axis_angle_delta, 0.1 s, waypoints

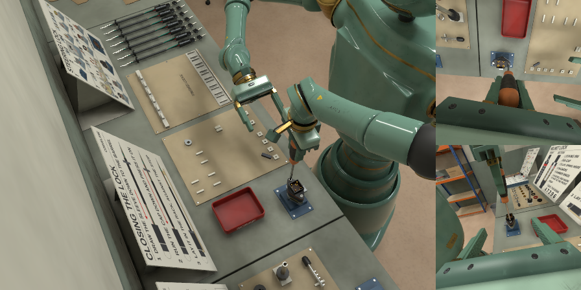R 386 -82 996, 2 94 -35, 100 -1 1, 95. L 386 61 1029, 0 -1 -100, -14 -99 1, 29. Base. Camera 793 515 1919, -22 -52 -82, -89 45 -5

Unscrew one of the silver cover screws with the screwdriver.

right position: 0.0 0.0 0.1; rotation: 0.86 0.16 0.49 0.3
left position: -0.1 0.3 -0.4; rotation: 0.02 0.01 1.00 40.1; gripper: 0.0
base: 0.0 0.0 0.0
